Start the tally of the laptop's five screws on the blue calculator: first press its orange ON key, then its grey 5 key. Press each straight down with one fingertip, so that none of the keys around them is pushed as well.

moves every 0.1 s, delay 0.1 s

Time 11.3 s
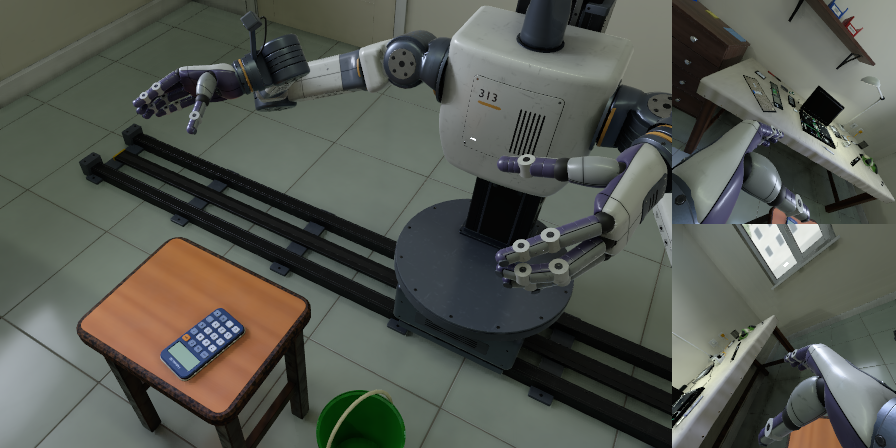C546 R430634444447530421416498555096t515488623i521606624m504606625r487607622l472604602e464676529 L540592344407529521518488598096t515512623i521394624m504394625r487393622l472396602e625651359

hold
Rt507504501i500503499m500501500
Rt537527501i501509496m500509499r500504499
Rt558557487i503525486m500522495r499513495l497504497
Rt551582467i505531479m500539482r497528485l494509493
Rt512589453i505530475m500536479r495531480l490516486
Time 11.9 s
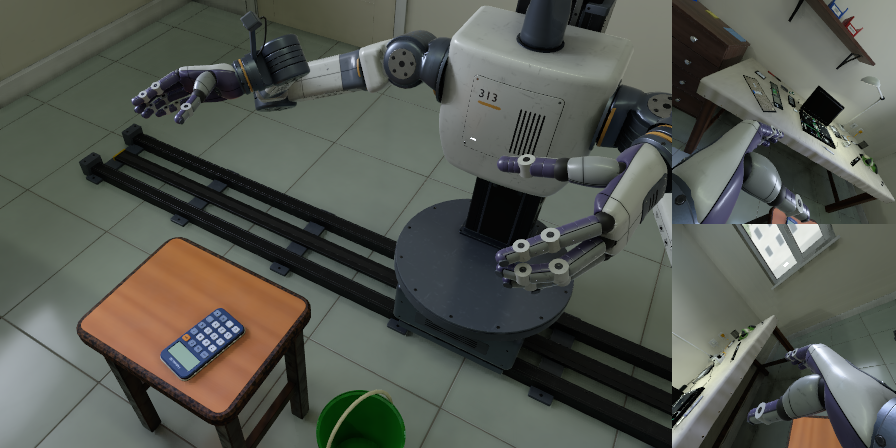C546 R430634444447530421416498555083t563523620i523621617m504622623r487615619l471605602e464676529 L540592344407529521518488598096t515512623i521394624m504394625r487393622l472396602e625651359

Rt487564462l491516485
Ri501504496m501507493r498509492l494508492
Rt488509496i499498502m501499501r500503497l497503497
Rt495494506i493475519m500472518r500490508l499499500
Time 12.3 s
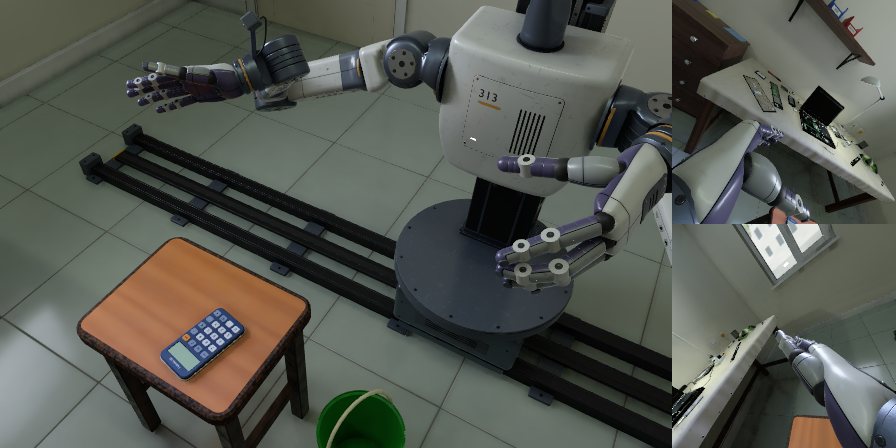C546 R430634444447530421416498555030t562600576i526641601m504651604r483642601l462618591e464676529 L540592344407529521518488598096t515512623i521394624m504394625r487393622l472396602e625651359

Rt492479512i490441528m499427517r502451520l502477512
Rt483465511i492420521m501401482r506410500l510437506
Rt470456501i497434507m502423454r507413462l515424477
Rt472464494i500464498m503464454r505447447l512447456
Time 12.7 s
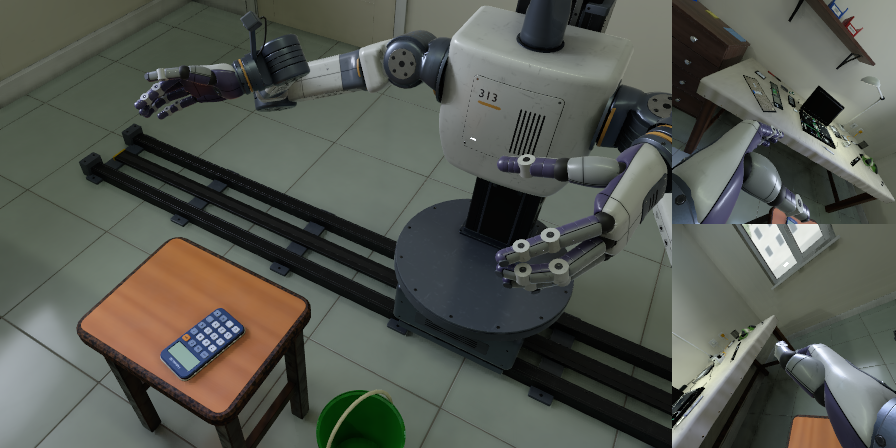C546 R430634444447530421416498555000t547577588i516575629m504561610r487571615l468574605e464676529 L540592344407529521518488598096t515512623i521394624m504394625r487393622l472396602e625651359

Rt481477494r502485463
Rt492490497i500496499l503499484
Rt495496497i501494498m500500498r500500496l501500495
R500505497502499501500t497498498i501497499
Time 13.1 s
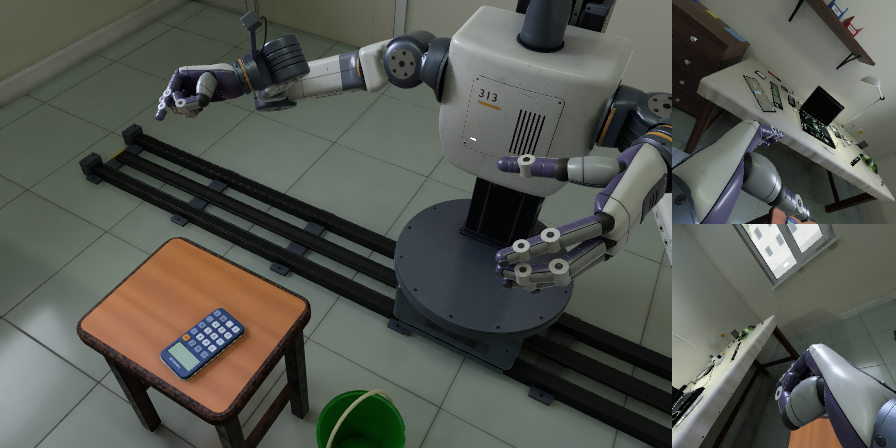C546 R430634444447530421416498555000t524546582i516552626m506543575r490540567l477539561e464676529 L540592344407529521518488598096t515512623i521394624m504394625r487393622l472396602e625651359

R500512492505498501500t498498499i500498499
R500520485508496502500t499499499i500499500
R500527480511494503500
R500533476513493504500i500498500e501498505
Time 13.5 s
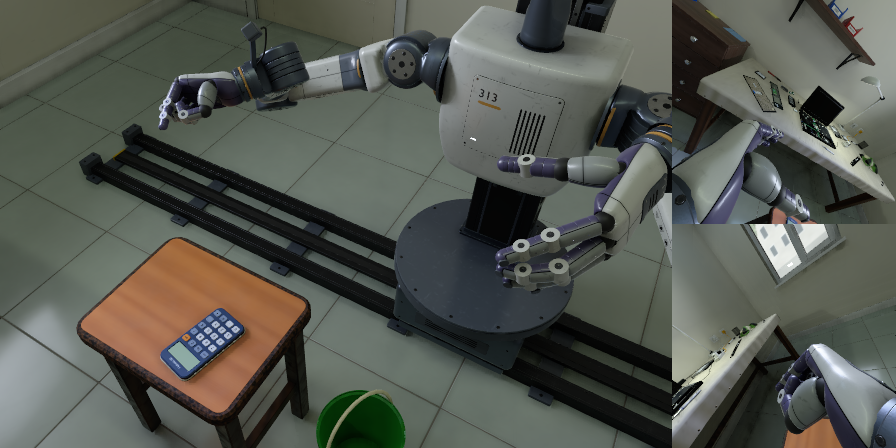C546 R430642439450537421414490550000t521544581i517549625m506544574r490540566l478538559e465676530 L540592344407529521518488598096t515512623i521394624m504394625r487393622l472396602e625651359

R500538473515493505500i500499500e499496502
R500540471516492505500e498498498
R500541471516492505500e498503493
R501540472516491505500
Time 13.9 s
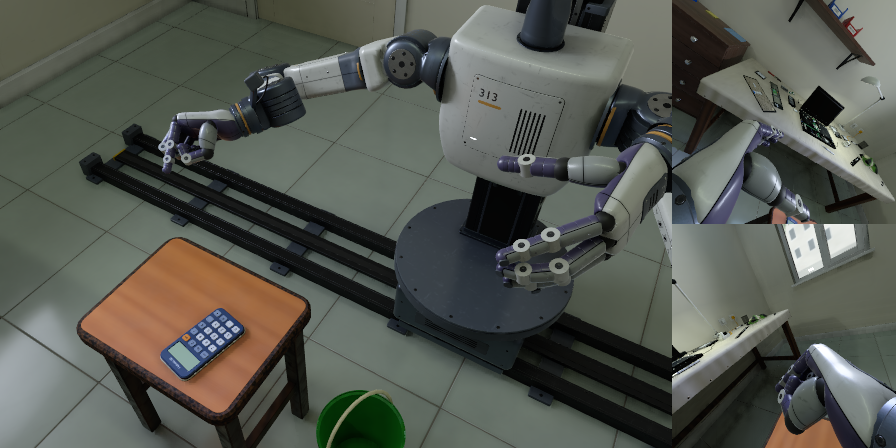C546 R430656429455548425411476539000t521544580i517547624m506544574r490540566l478538559e464676529 L540592344407529521518488598096t515512623i521394624m504394625r487393622l472396602e625651359

R501541471516491505500
R501541471516492505500
R501541472516492505500
R501541473516492505500
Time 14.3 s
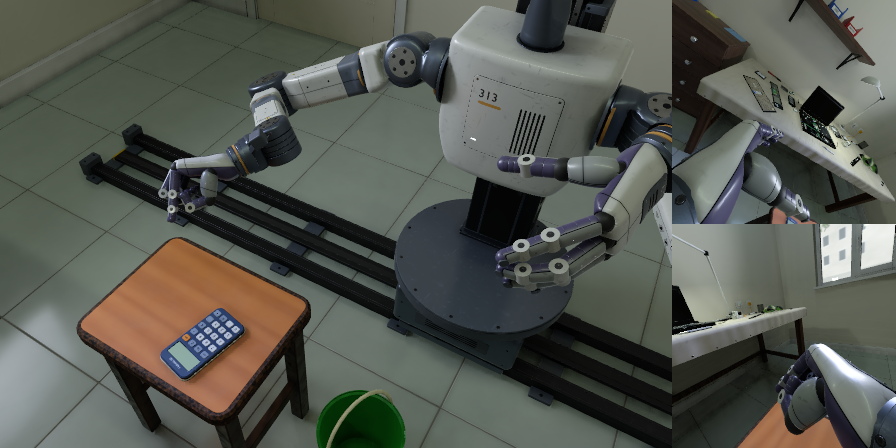C546 R430674418459562433410463521000t521544580i517547624m506544574r490540566l478538559e465681522 L540592344407529521518488598096t515512623i521394624m504394625r487393622l472396602e625651359

R500542473516492505500e501510482
R501543472516492505500
R500542474515492505500
R501543475516491505500
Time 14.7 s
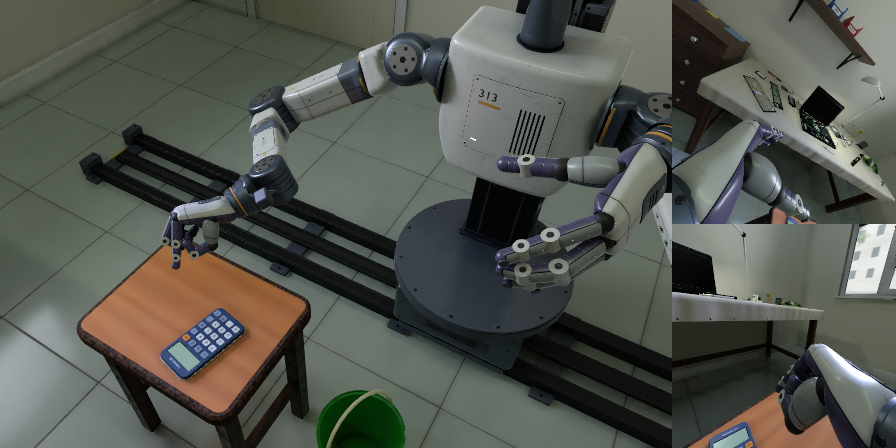C546 R430694406462575446412453499000t521544580i517547624m506544574r490540566l478538559e466686514 L540592344407529521518488598096t515512623i521394624m504394625r487393622l472396602e625651359

R501544476516491505500
R501542479515492504500e503508482
R501536485512494504500e503506486
R500527491509496503500e502504491
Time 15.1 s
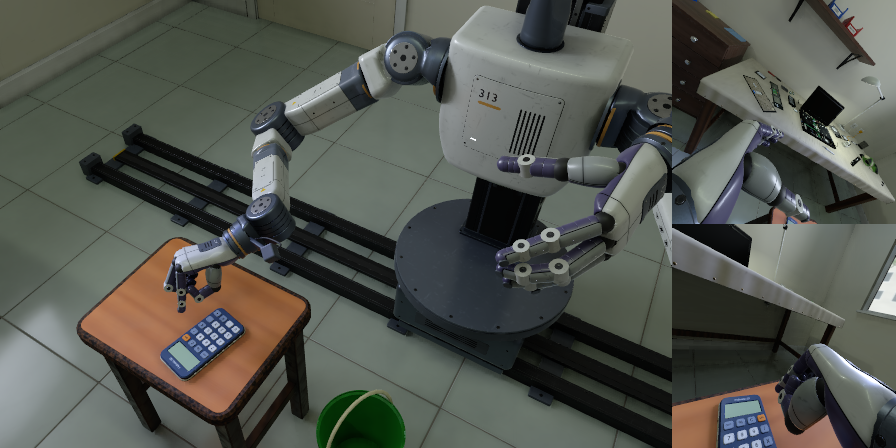C546 R431711398462582458416450479000t521544580i517547624m506544574r490540566l478538559e467690507 L540592344407529521518488598096t515512623i521394624m504394625r487393622l472396602e625651359

R500518495506497502500
R500511497503498501500
R500506499
R501503500501500500500
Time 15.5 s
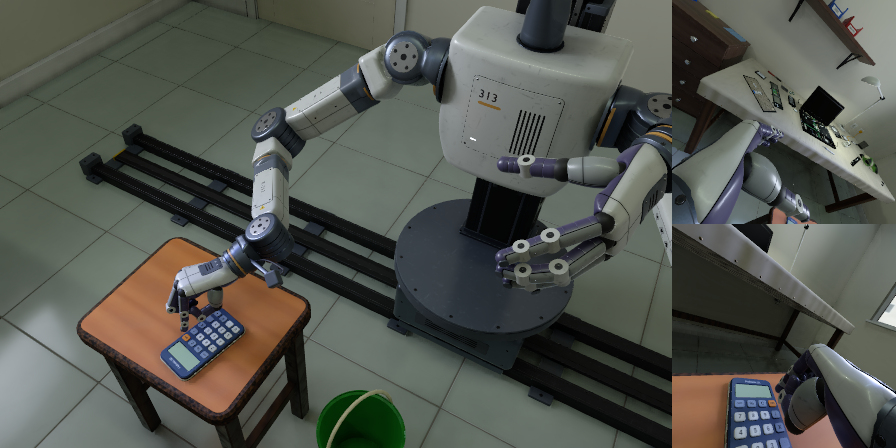C546 R431716396462584462417450474000t521544580i517547624m506544574r490540566l478538559e468691505 L540592344407529521518488598096t515512623i521394624m504394625r487393622l472396602e625651359

hold
hold
hold
R498504501
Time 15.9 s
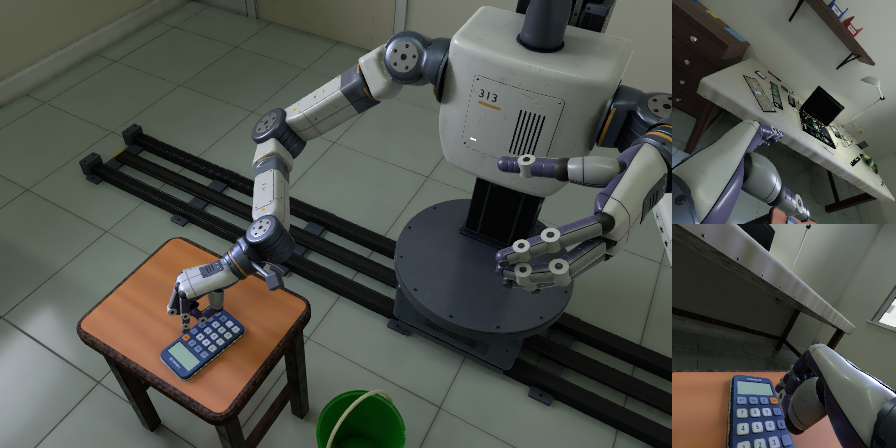C546 R431717396462584462417450473000t521544580i517547624m506544574r490540566l478538559e468691505 L540592344407529521518488598096t515512623i521394624m504394625r487393622l472396602e625651359

R497509502
R498512502
R500511501
R500511500
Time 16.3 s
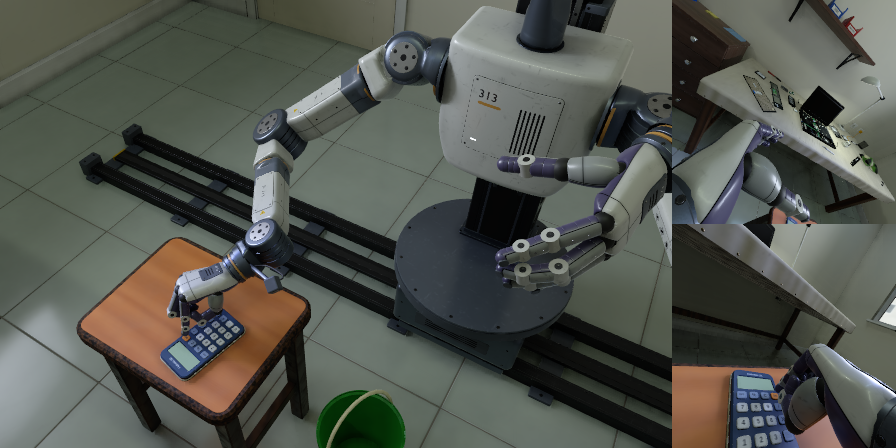C546 R430721397462584462417450473000t521544580i517547624m506544574r490540566l478538559e469692506 L540592344407529521518488598096t515512623i521394624m504394625r487393622l472396602e625651359

R500510500
R500507500
hold
hold
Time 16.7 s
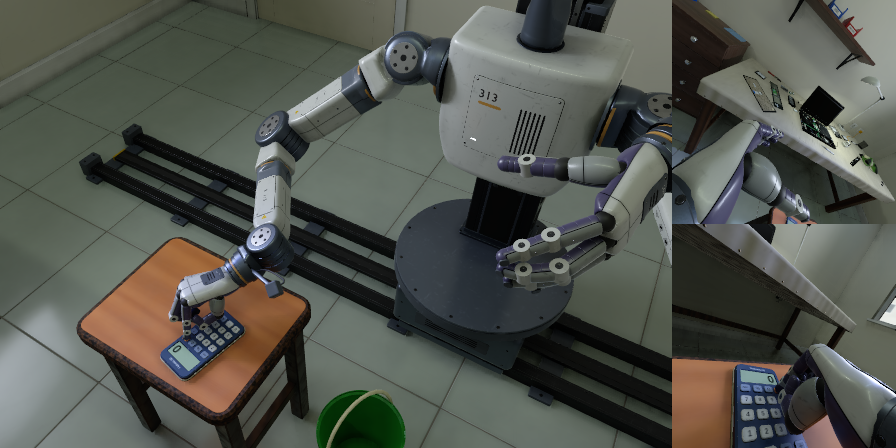C546 R430723397461584462418450473000t521544580i517547624m506544574r490540566l478538559e470693506 L540592345407529521518488598096t515512623i521394624m504394625r487393622l472396602e625651359

Ri500501500
hold
R500499500
R500493500i499503501
R504488500i500502501
R511486500
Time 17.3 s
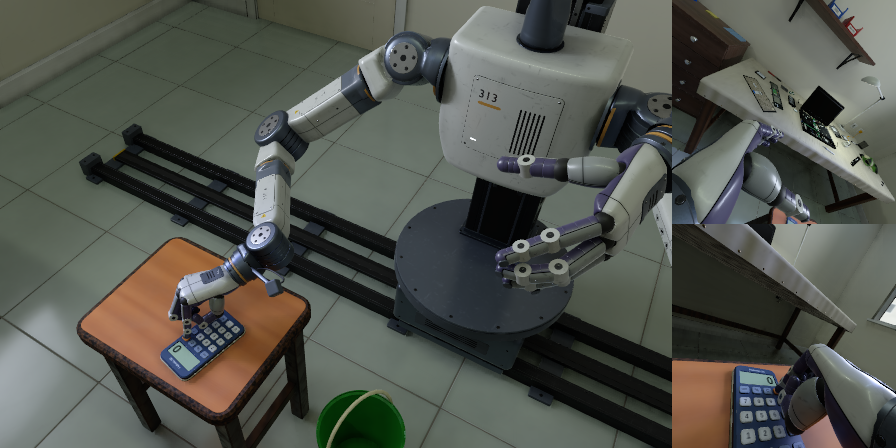C546 R431720397462584462417450473000t521544580i517548625m506544574r490540566l478538559e469692506 L540592344407529521518488598096t515512623i521394624m504394625r487393622l472396602e625651359

R520489501
R527494502e501501501
R527500502i500499500
R520504501
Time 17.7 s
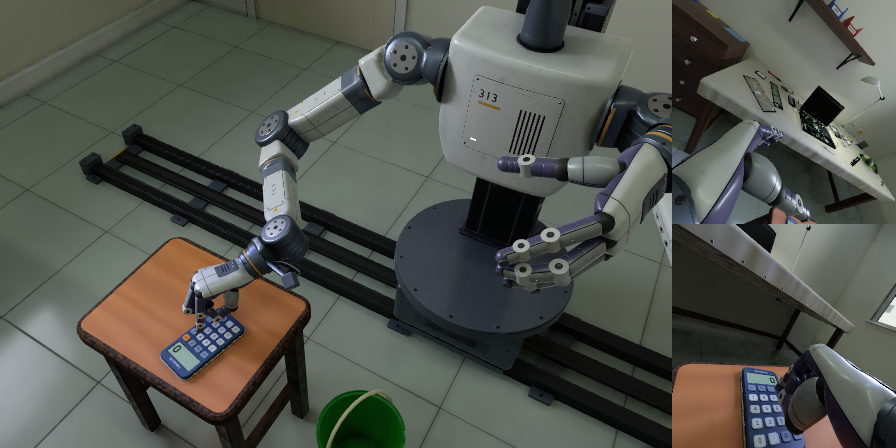C546 R440717397461584462418450473000t521544580i518548625m506544574r490540566l478538559e470693506 L540592344407529521518488598096t515512623i521394624m504394625r487393622l472396602e625651359

R511509500
R504510500
R501511500
R500511500
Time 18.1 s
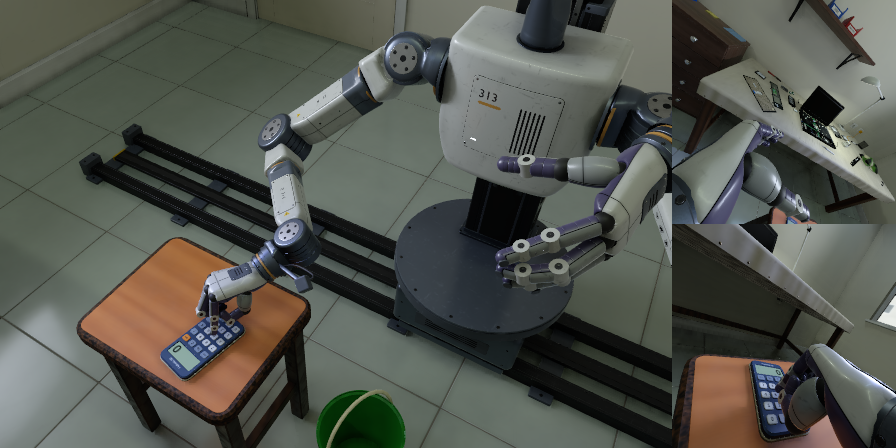C546 R443721398462584462417450473000t521544580i518547624m506544574r490540566l478538559e471695506 L540592344407529521518488598096t515512623i521394624m504394625r487393622l472396602e625651359

R500509500
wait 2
Ri499501500
hold
R500502500i499502501
R500495500i499503501
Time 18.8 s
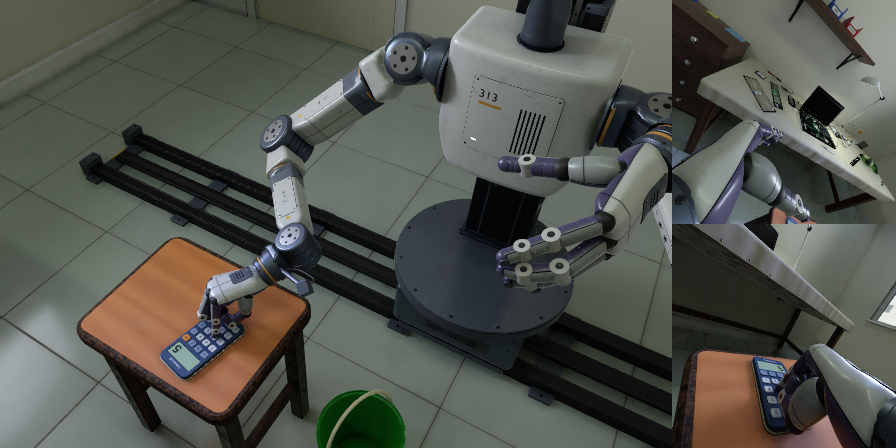C546 R443723397461584462418450473000t521544580i517547624m506544574r490540566l478538559e472696506 L540592345407529521518488598096t515512623i521394624m504394625r487393622l472396602e625651359

R500487500
R500474501
R503464503i500499500e490487501
R508456508
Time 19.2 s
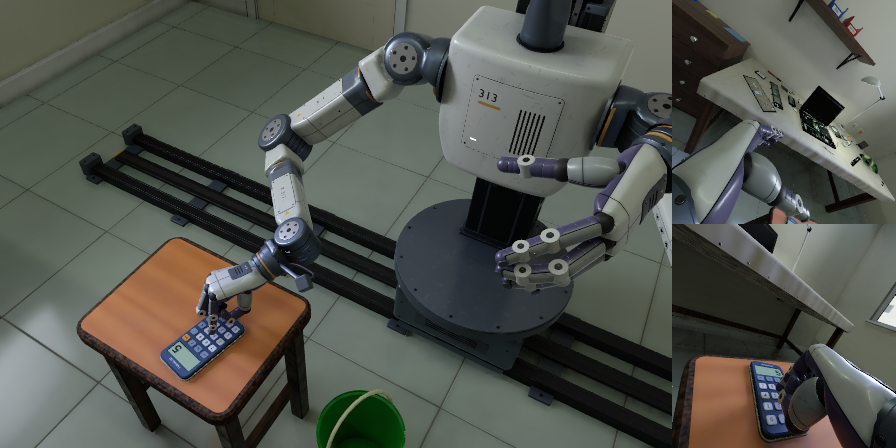C546 R443716398462584462417450473000t521544580i517550625m506544574r490540566l478538559e470693506 L540592344407529521518488598096t515512623i521394624m504394625r487393622l472396602e625651359

R513454513
R517457518i500499500
R519464519
R516475515
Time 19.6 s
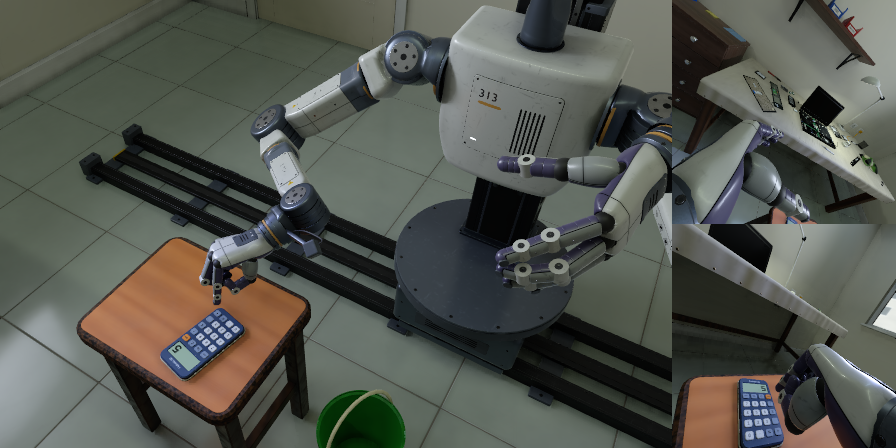C546 R450696405462584462417450473000t521544580i517548625m506544574r490540566l478538559e467688508 L540592344407529521518488598096t515512623i521394624m504394625r487393622l472396602e625651359

R511485510
R505494505
Re497496502
hold
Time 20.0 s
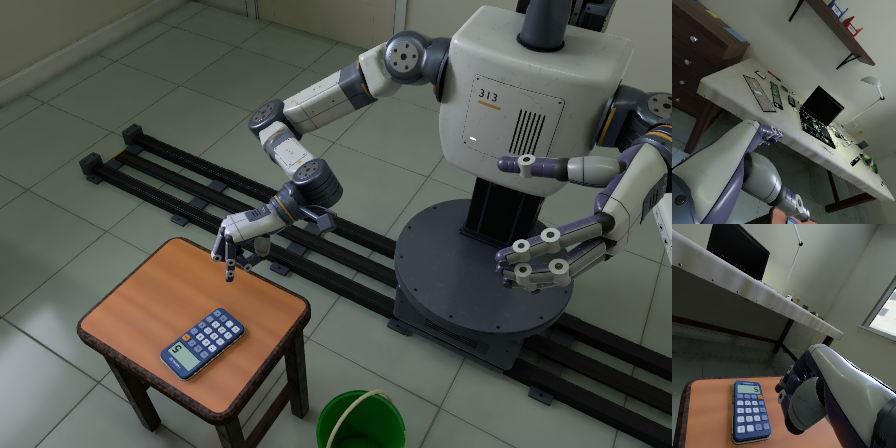C546 R453692407462584462417450473000t521544580i517547624m506544574r490540566l478538559e466687509 L540592344407529521518488598096t515512623i521394624m504394625r487393622l472396602e625651359

R500500500
hold
Rt500500502i499504501
Rt499499514i498518504m499501511r500499505l500500501
Rt497483537i499537505m498509532r499501524l501497514
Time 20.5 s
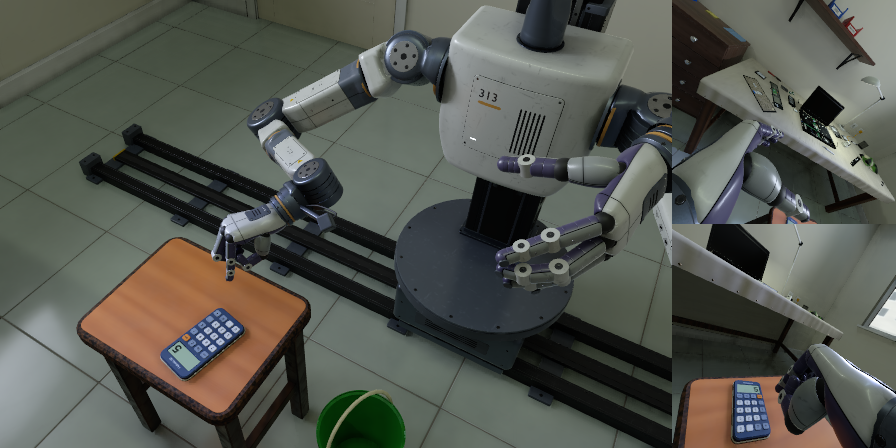C546 R453693407462584462417450473000t521544584i517550625m506543576r490540567l478538560e466686509 L540592344407529521518488598096t515512623i521394624m504394625r487393622l472396602e625651359

Rt495456542i503551501m498538547r498527550l499511539
Rt495446528i504542497m498559539r497554551l495543547
Rt497460508i505527495m499553519r498564530l493566528
Rt499481498m501526503r500538508l496552507
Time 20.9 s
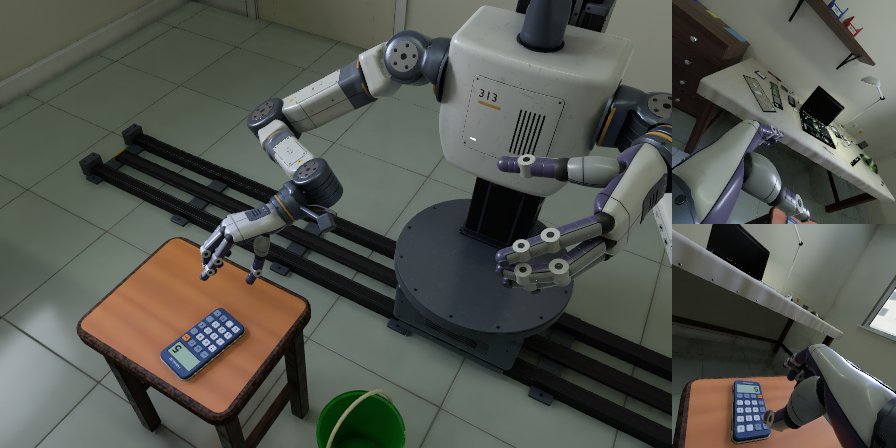C546 R453693407462584462417450473094t515492624i520601626m503601626r487595624l472587609e466686509 L540592344407529521518488598096t515512623i521394624m504394625r487393622l472396602e625651359

Rt500494498m501511499r500519498l499528494
Rr500508498l500510495
hold
hold
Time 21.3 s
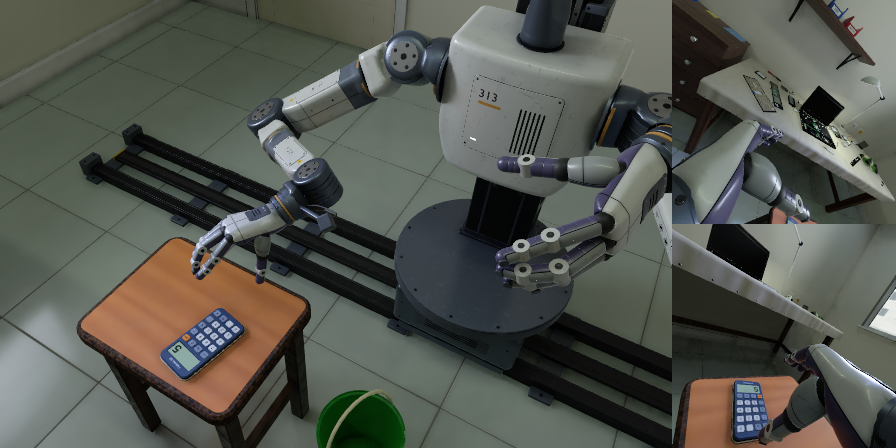C546 R453693407462584462417450473096t515488623i521603625m504606625r487606622l472604603e466686509 L540592344407529521518488598096t515512623i521394624m504394625r487393622l472396602e625651359

hold
hold
hold
hold
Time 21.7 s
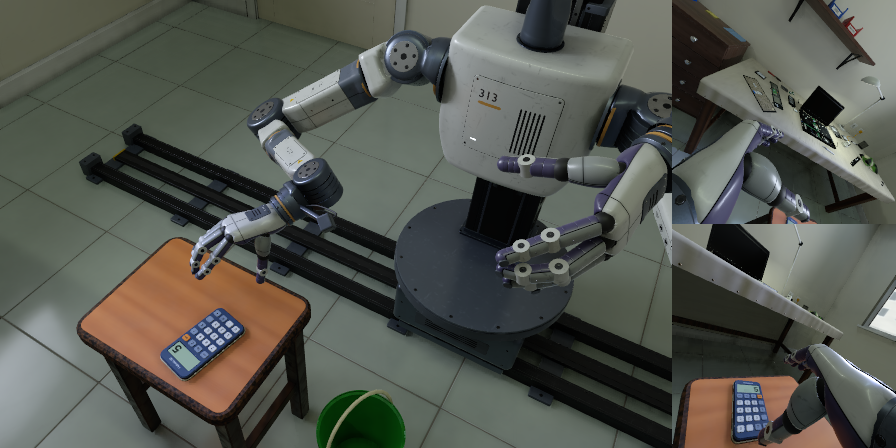C546 R453693407462584462417450473096t515488623i521603625m504607625r487607621l472605602e466686509 L540592344407529521518488598096t515512623i521394624m504394625r487393622l472396602e625651359

hold
hold
hold
hold
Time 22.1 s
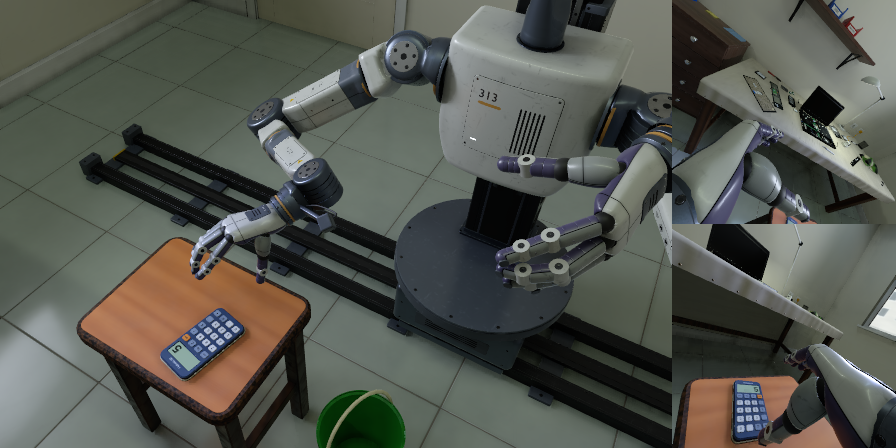C546 R453693407462584462417450473096t515488623i521603625m504607625r487607621l472605602e466686509 L540592344407529521518488598096t515512623i521394624m504394625r487393622l472396602e625651359

done
